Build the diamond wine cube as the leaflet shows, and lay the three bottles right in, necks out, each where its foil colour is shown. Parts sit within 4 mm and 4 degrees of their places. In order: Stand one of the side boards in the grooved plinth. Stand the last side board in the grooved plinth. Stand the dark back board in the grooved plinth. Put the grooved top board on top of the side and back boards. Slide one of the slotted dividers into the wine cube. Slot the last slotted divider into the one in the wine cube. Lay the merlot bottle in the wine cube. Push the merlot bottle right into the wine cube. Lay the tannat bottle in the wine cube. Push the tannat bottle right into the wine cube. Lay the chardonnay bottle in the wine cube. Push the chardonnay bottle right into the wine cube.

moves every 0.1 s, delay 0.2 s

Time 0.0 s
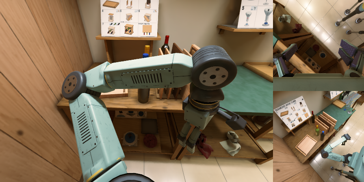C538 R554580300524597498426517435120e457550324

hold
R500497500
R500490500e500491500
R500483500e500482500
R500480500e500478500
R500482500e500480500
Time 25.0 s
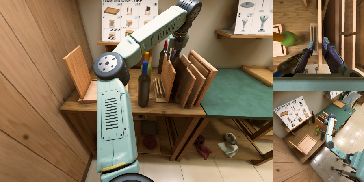C538 R554553401505590543600497494027e484537328

hold
hold
hold
R500510504
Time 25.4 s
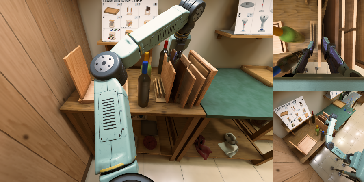C538 R554554397504591542600498495027e482537328

R500521509
R501531514500499500500
R502536516
R502537517
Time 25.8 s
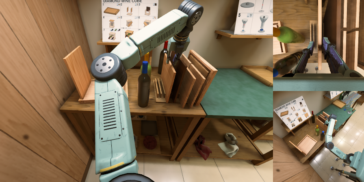C538 R554556398504591542600498495027e482539329

R501534516
R501529514500500500500
R501524511
R500516507
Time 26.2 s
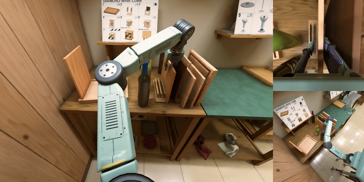C538 R555573406504591542600498496027e482546332

R500511505
hold
hold
hold
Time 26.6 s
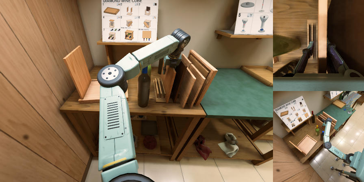C538 R555581410504591542600498496027e482550333

hold
R500500500500500500473
hold
hold
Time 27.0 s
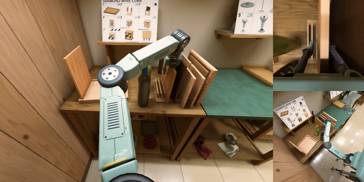C538 R555581410504591542600498496027e482550333

hold
hold
hold
hold
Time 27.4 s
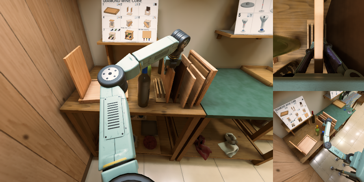C538 R555581410504591542600498496012e482550333

hold
R500499500
R500493500
R500486500
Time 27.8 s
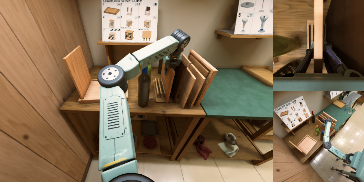C538 R555581410504591542600498496012e482550333

R500475500e507492499
R500467499
R500471499
R500480500
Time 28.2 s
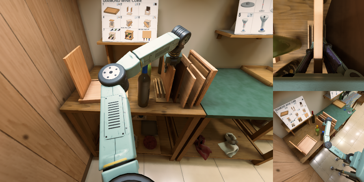C538 R555576410504591541600498496012e484548333

R500490500
hold
hold
R501485503502502502500
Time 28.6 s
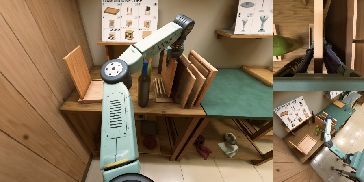C538 R555567410504591541600498496012e486544332

R502470507504505504500
R503456508505508506500
R502448509506510508500
R501443507507511509500
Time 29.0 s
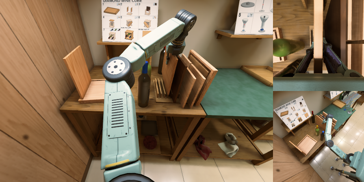C538 R555562411503590543600501492012e490541331

R501443504507512509500
R499443499507513510500e527480487
R496445495506514510500e525484487
R494451492506515510500e518488491
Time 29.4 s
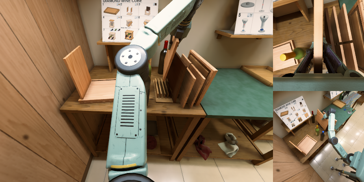C538 R556539414499587550596515476012e502531326

R492455490505515510500e514491492
R490462487505515511500e504494495
R488469485505514511500e493497498
R485476485505514512500e481499501
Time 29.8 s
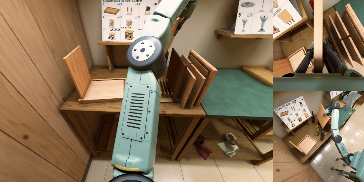C538 R553517411499582557585531457012e511525322

R484483485505514512500
R481490486505513513500
R479496487504512513500
R477502490504512514500
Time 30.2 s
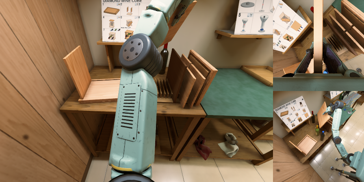C538 R548507405498578563567548443012e504524322

R475506493504511515500
R473509496503510515500
R472510499503510515500
R470509502502510516500
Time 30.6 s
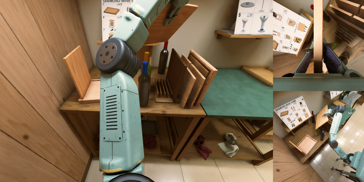C538 R538507400493572569544564437012e489527323

R468507504502509517500
R466504504501509517500e475506495
R465501505501509516500
R463498505500509516500
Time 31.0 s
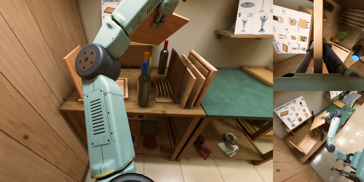C538 R525511401487568572517574434012e475530321

R462495504500509516500
R462492501500510516500
R461492499499511516500
R462495498499511515500e476504487
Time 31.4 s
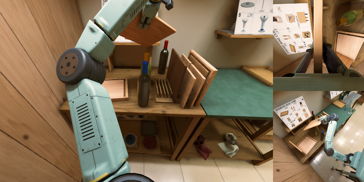C538 R509511403482564575490574434012e465531318

R462498497500510516500e474507487
R466503496500510516500
R469509495500510515500
R472516495500511515500
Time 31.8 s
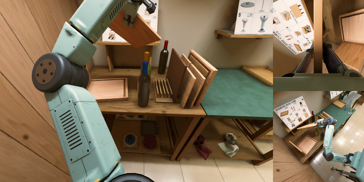C538 R492509403479560577461567437012e454532312

R475523496500511515500
R480529498501511515500
R484534499501511515500e473529487
R489539500500512515500
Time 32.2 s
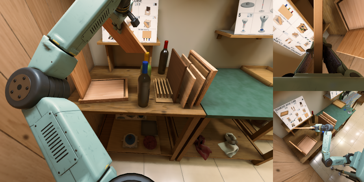C538 R480517401479556580437555445012e441539305

R492542501500513514500
R495542502500513513500
R498544503500513513500e482534488
R501543504501514512500
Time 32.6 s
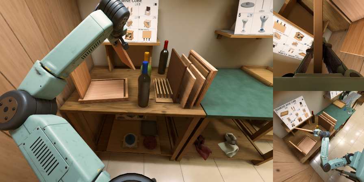C538 R475533401482550585418539459012e430552298

R503542504500515511500
R503540504500514511500
R504537503501512509500
R503532502501508505500
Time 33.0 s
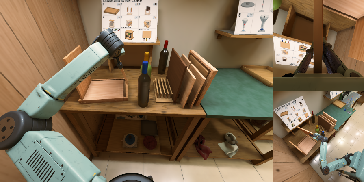C538 R475553403492548588405523479012e423566293

R501522500500503502500
R500510500
hold
hold
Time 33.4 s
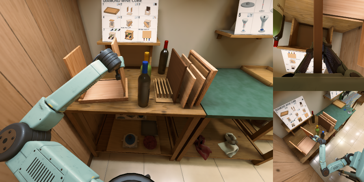C538 R476566404498547588401514491012e420574290

hold
R500499499501501500500
hold
R500504499
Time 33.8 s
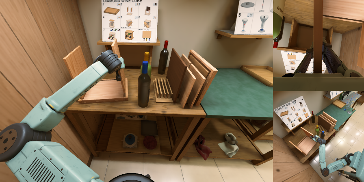C538 R476567404498547588401514490012e420574290

R501512499501501500500e499512499
R501515499e498514498
R500511500e500510498
R499505499
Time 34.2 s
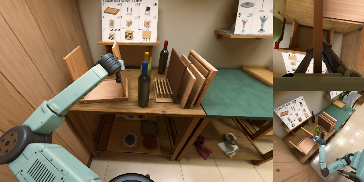C538 R476571404500547588401514492012e420577289

R497502499
R495502500
R495501500
R496502500
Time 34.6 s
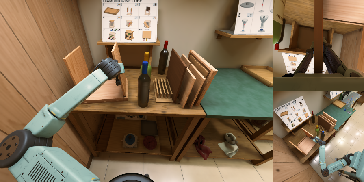C538 R475573404500545589401514493012e419580288

R497501500
R502501501498500503500
R508502502498500506500
R512503504498499508500
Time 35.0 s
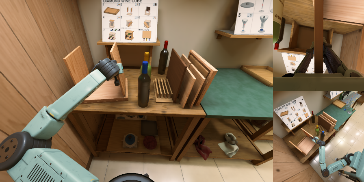C538 R474573404501545589401515493012e419581287

R514503508497500508500
R512504509498501506500
R508504503502501505500
R504501497505501503500
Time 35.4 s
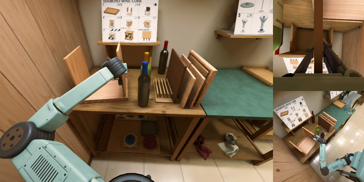C538 R479575406494548588400503492012e421576292

R502501494506501501500
R501504494
R501505495503500500500
R501506496501500500500
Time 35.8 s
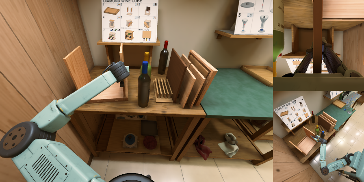C538 R481576405494544590400500493012e421576292

R500506496
R500506497
R500505498
hold
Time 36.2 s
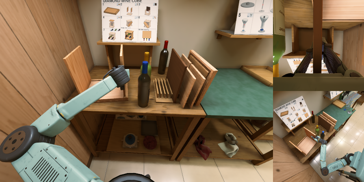C538 R481579404493541591400500492012e420579290

hold
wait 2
R501502500498500500515
hold
hold
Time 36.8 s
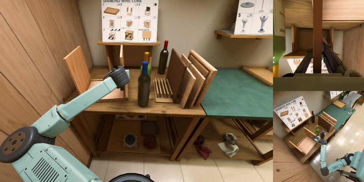C538 R481580403493541591400500492012e420580290

hold
hold
hold
R500498492
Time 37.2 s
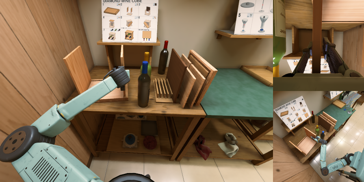C538 R481580403493542590400500493027e420580290

R501495479e495501489
R503492464e492500482
R505491453e490496476
R506489447499500500500e489493474
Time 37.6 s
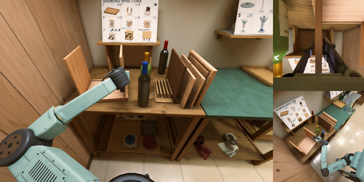C538 R481579397493542590400500492027e419580288

R507487446e490492474
R514483452496502500500e494484484
R525475462493506499500
R535472471491507498500
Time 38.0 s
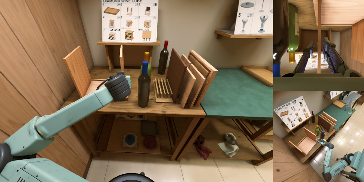C538 R484574375494543590400500493027e415578277

R543471477492507499500
R548474484494505499500
R553478491496503499500
R556481497498502500500e535458542
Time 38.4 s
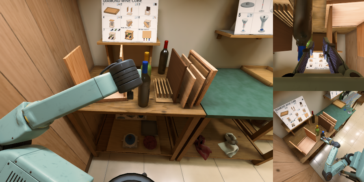C538 R500562363503552585400502502027e417564281

R555484503
R555485508501501499500
R553487513503501499500e544479539
R552488517504500499500e546490542
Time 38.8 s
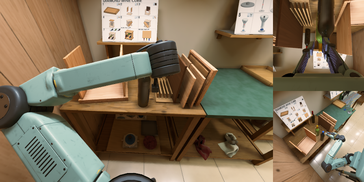C538 R524553362504555584400502504027e432545298

R552489522505500499500e548492537
R551489525506500499500e549499535
R549489526506501500500e548500530
R545491526506501500500e544503525
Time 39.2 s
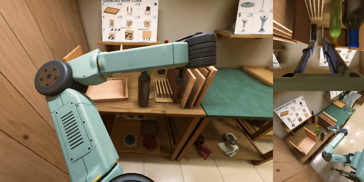C538 R546548370505550587400503504027e452537314

R537492522506500500500e538509522
R524496515504500500500e525509515
R511499507
R502499502
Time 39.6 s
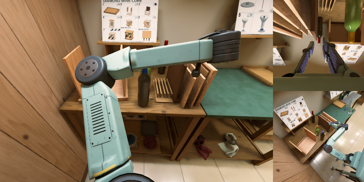C538 R564545380505543590400502504027e471539326

hold
hold
hold
R500514502501501500504
